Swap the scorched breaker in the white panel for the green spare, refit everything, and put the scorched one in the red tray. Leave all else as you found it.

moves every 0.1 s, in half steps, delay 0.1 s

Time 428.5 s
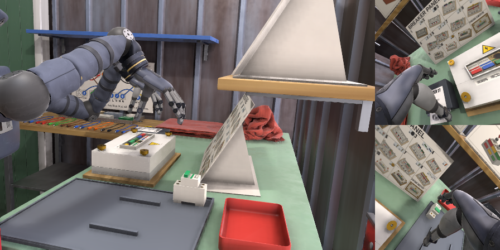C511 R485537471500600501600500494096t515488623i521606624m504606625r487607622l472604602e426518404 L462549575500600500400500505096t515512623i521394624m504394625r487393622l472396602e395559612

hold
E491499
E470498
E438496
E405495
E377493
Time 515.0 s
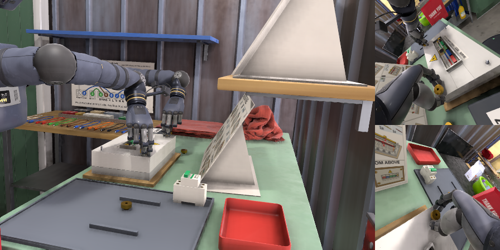C511 R473566490500600500515500401023t514528624i524565625m506567625r490540566l479539559e425502451 L488566558500600499536501593024t515472624i524433625m506433625r490460566l478461559e426518604

R500496500500528500500t501498500i500501500m500495500 Lt500502500i500505500m500505500
R498498496t502501500i500498500m500499500 L498498498t500501500i499500500m500501500
Rt502508498i499495499m500499499r500500499l500500499 Lt500495499i499501500m500501499r500500499
R500500500500494500500r500500497l501500497 L500500500502496500500t500492498i499501499m500502498r500500497l501500497
R500500500500458500500 L502500500502460500500
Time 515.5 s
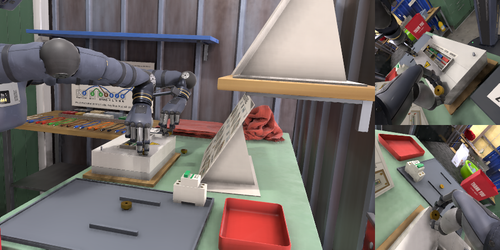C511 R473565490500600500504500400020t515528624i524563626m506564625r490540565l479539558e425501453 L487566557500600500547500588022t515472624i523436625m506435625r490460565l479461559e428518600

R500500498500416500500r500500497e491466444 L500500500502416500500i500502499m500504499r500500497
R498498498500394500500t501508498i500495498m500499499r500500497l500500498 L498498500500394498500t501493498i500504499r500500497l501499497
R498498500500392500500t501511498i500494498m500498499l500500498 L498498500500390498500t502491498i499505499m499505499e435482592
R500500500500400500500t501512497i499493498m500497499r500500497l500501498 L498498498498398500500t503489498i499506499m499506498r500500497e444470569
R500498498500410500500t501513497i499492498m500496499r500500497l501501498 L498498498498410500500t503488497i499507498m499507497r500500497l500500498
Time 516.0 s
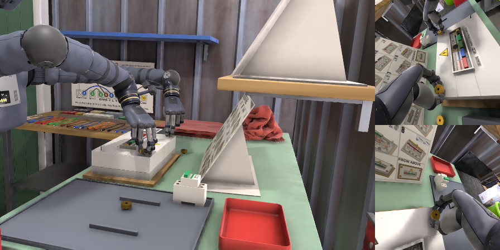C511 R473565490500600500578500438019t515529624i524563625m506563624r490540561l479539555e421494435 L488566557500600501463499593019t514471624i523436625m506437625r490460561l479460554e414515621

R500498500500418500500t501515496i498491498l500501498e476492429 L498500500498418498500t504486496i499507498l500500498
R500500500502422500500r500501497l500501498 L498500500500420498500r500499497l500500498e479466519
R500498500502424500500t501515496i498490497m500495499l500501498 L498498500500422500500t504486496i499508498m500507498l500499498
R500500500502424500500t501510497i499492497m500497499 L498500500500424500500e500466496
R500500500500422500500t501511497i499491497r500501499l500501499e475510447 L498500500500422500500
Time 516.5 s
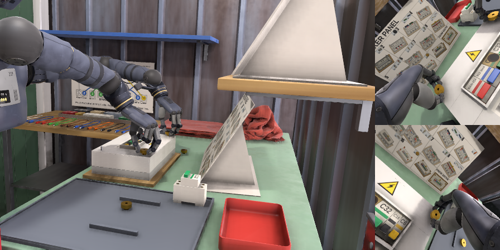C511 R473565490500600500600500506019t515529624i523563626m506563624r490541557l479541551e415494418 L488566557499600500411500545018t515470624i524436625m506437625r490459557l479459551e410507625

R498500500500420500500t501510498i499493498e478500459 L498500500502420500500r499499499l500499500
R498500500500422500500t501511497r499502499 L500500498502420500500
R498500500502426500500t501513497i499492498 L500500500502424500500
R500500500502430500500t501510497 L500500500502428500500t502486496r500498499
R500500500500430500500 L500500500502430500500
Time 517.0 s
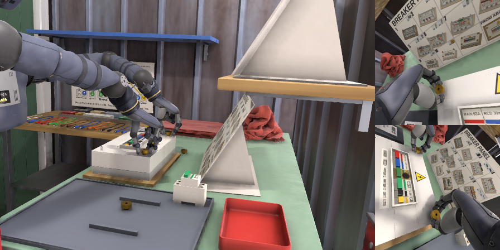C511 R473565490500600500573500568019t514529624i524563626m506563624r490543556l478542551e411498409 L488565557500600499403500477018t515470624i524436625m506438625r490458556l478458551e416504618

R500500500500428498500e507578490 L500500500502426500500e539490444
R500500500500424500500t502510498i499493498e512600499 L500500498502424500500e524490465
R500500498500420500500t502513497i499493498e519602523 L500500498502420502500
R500500498498408500500t502511498i499493498 L502500500502408502500
R498502498498398500500 L500500500502398502500e541504413
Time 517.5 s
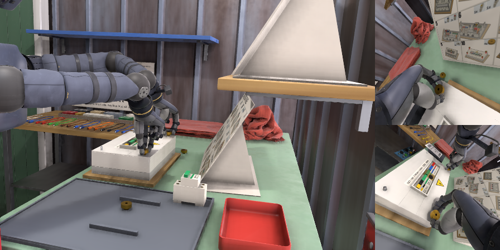C511 R473565490500600500510500600019t515530624i524564626m506563624r490543556l478542551e416519413 L488565557500600499443500418018t515470624i524436625m506438625r490457556l478458551e427504602

R500502500500390500500t501511497i499491497m500496499 L500502500502392502500e535484406
R498500500500394500500t501510498i499492498 L500500500502394502500t502488497i499507498m500504498e526470404
Rt500504499i500497499m500499499 L500498500502442500500t501496499i499503499m500502499e513472441
R498500500498502500500t501500500i500501500m500501500 L500500500500504500500t500501500i500499500m500499500
R498500498498558498500t500499500i500503500m500503500 L500500502500558500500t501502500i500498500m500498500
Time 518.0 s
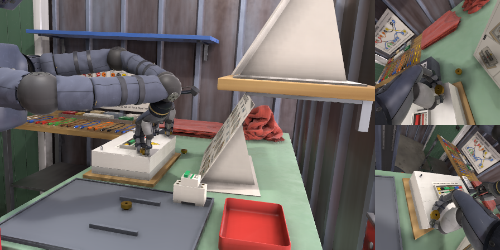C511 R473565490499600500451499587020t514528625i524563626m506564624r490543556l478542551e422520429 L488565557500600500499500400020t514472624i524436625m506438625r490457556l478458551e432499586

R500500498498592498500t501498499i500504500m500504500 L500500500500590500500t500503500i500497500m500497500e474474564
R500500500500604500500t501497500i500505500m500505500 L500498500500604500500t500504500i500496500m500496500
R500498502502606498500t501495500i500507500m500507501r500499502l500500502e459478422 L498498502500604500500t500505500i500495500m500492500r500501502l500501503
R498498502502598498500i500505500m500505501r500498506l501498505e466460440 L498500502498596500500t500503500i500496500r500502506
R498496502502586498500i500502500m500502501r500499504l500498503 L498500500498586498500m501496500r500502504l501502506
